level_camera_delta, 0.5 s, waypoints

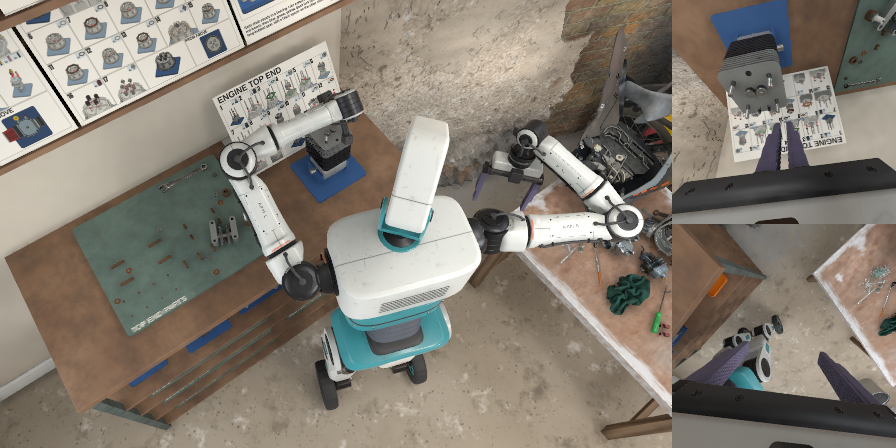R 504 1286 727, -5 98 -20, 97 0 -24, 128. L -48 1163 942, -37 77 52, -83 -3 -56, 10. Base. Camera 1465, 2 89 45, 100 -2 0

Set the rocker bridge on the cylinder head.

R500500500500500500500 L413547423475511491552 B500500500
